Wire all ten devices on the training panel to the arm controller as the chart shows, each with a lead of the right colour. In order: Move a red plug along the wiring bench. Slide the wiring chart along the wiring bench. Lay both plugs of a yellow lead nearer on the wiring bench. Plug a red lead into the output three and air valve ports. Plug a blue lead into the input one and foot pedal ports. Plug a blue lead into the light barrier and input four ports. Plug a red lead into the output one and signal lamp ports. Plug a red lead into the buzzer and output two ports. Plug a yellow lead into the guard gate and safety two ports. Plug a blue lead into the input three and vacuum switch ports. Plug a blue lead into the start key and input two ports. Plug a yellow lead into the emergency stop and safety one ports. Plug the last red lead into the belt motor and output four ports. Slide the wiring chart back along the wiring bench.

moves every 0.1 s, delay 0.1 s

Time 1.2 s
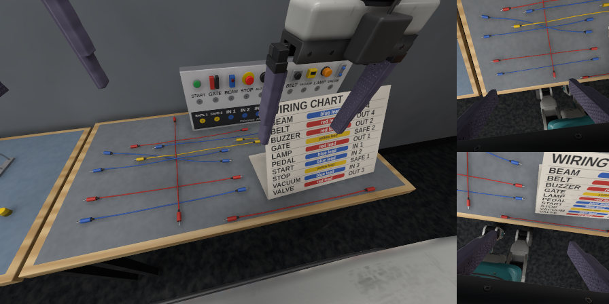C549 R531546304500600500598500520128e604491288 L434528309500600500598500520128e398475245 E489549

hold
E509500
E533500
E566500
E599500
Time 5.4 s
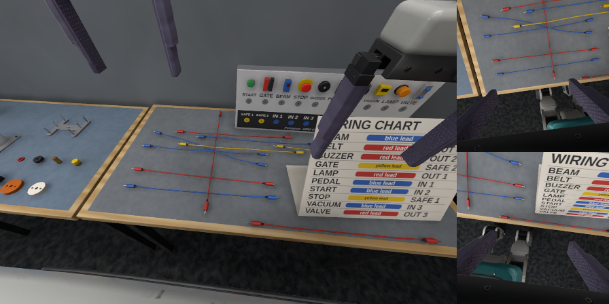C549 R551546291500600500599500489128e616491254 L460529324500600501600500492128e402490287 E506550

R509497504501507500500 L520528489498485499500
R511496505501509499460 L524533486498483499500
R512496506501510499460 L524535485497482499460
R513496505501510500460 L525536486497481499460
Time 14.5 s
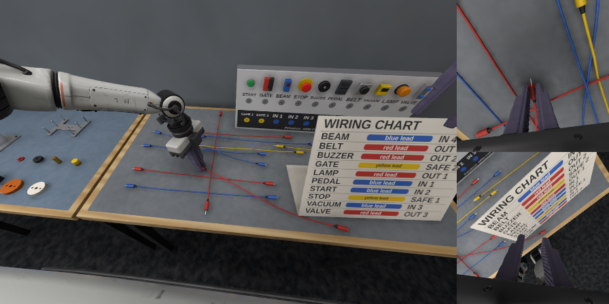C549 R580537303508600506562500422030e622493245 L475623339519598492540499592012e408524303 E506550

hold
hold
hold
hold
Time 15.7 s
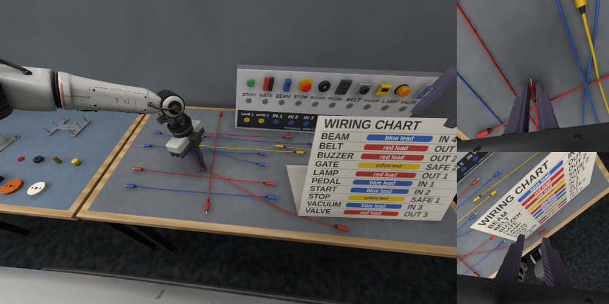C549 R580537303508600506562500422030e622493245 L475623339519598492540499592012e408524303 E506550

hold
hold
hold
L500501500500500500514
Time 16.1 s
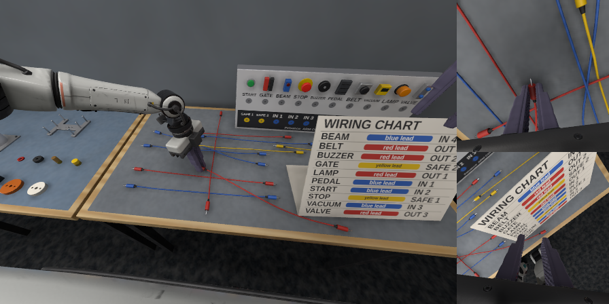C549 R580537303508600506562500422030e622493245 L475623339519598492540499592012e408524303 E506550

hold
L500500500
hold
hold
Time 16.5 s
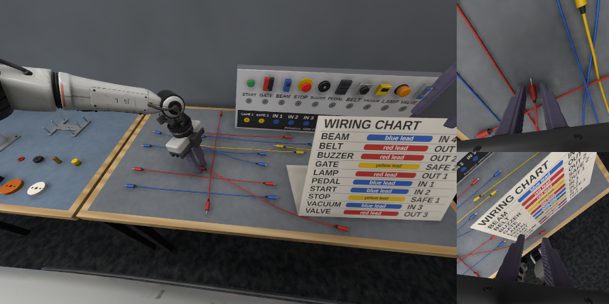C549 R580537303508600506562500422030e622493245 L475623339519598492540499592026e408524303 E506549

hold
L500496500500500500504
L499480500500501500500
L497462499501502502500
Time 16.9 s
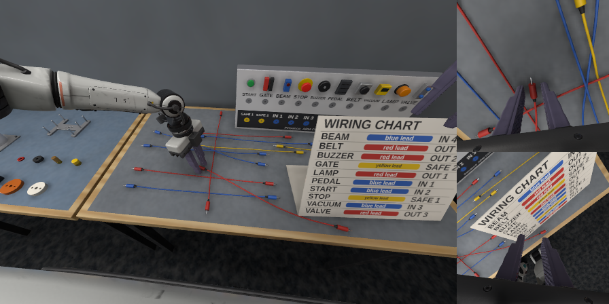C549 R580537303508600506562500422030e622493245 L475621339519598492540499591030e407524303 E506549

L490452496503506505500e494469491
L484449493505511508500e494464488
L480448492506513510500
L479448493506513511500
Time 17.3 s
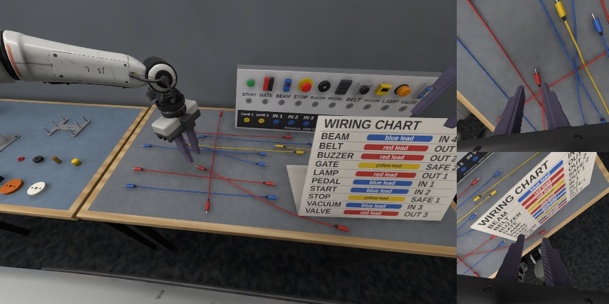C549 R580537303507600506562500422030e622493245 L470600337510599497551498586030e404512299 E506549

L478448493507513511500
L478448492507513510500
L479448492507513510500e492473479
L479448493508513510500e492474478
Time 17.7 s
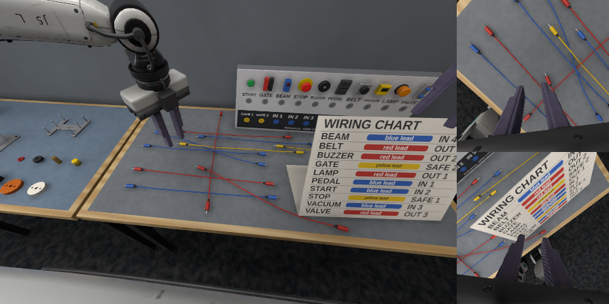C549 R580537303507600506562500422030e622493245 L460578333496600508567497574030e400500291 E506550

L479448493508513510500e490478477
L478449492509514509500e488482475
L478449492509514508500e487485474
L480452493508512508500e488488476
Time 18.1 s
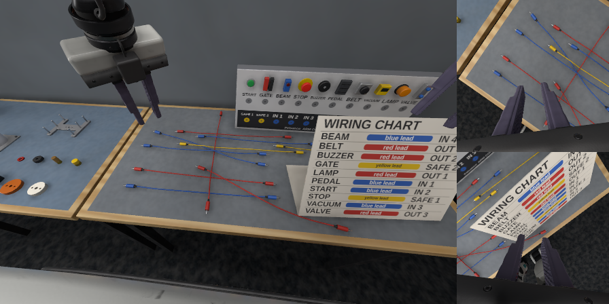C549 R580537303507600506562500422030e622493245 L451555330486596523581498559030e395490281 E506550

L485462495506509507500
L490475497504506505500
L495487499502503502500
hold
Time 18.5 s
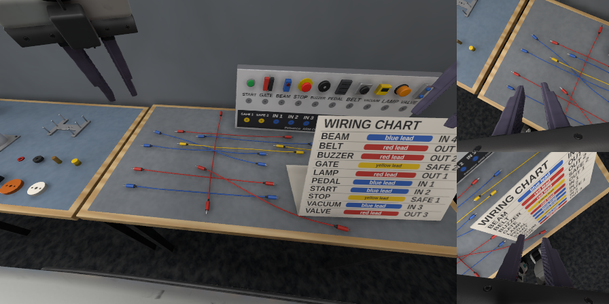C549 R580537303507600506562500422030e622493245 L445540328482592534588500548030e391486273 E506550

hold
hold
hold
hold
B500500496
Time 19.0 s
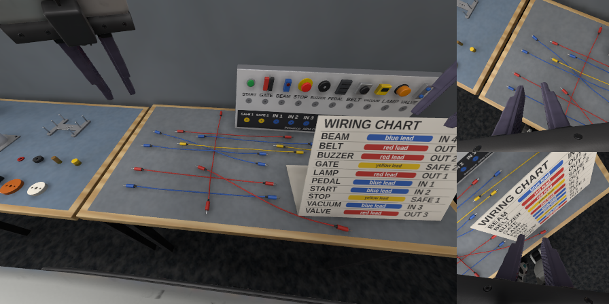C549 R580537303508600506562500422030e622493245 L445540328482592534588500548030e390486272 E506550

B500500489
B500500480
B500500473
B500500466
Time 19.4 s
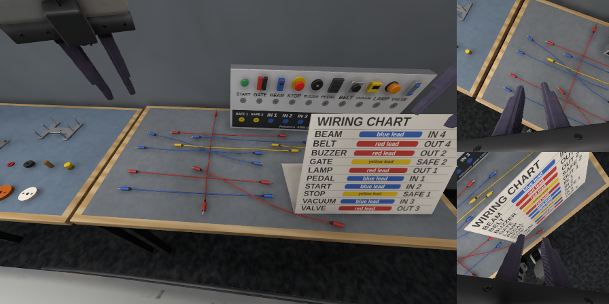C549 R580537303508600506562500422030e622493247 L445540328482592534588500548030e390486271 E506550

R501500499 B500500459
L501500500 B500500453
B500500447
B500500441
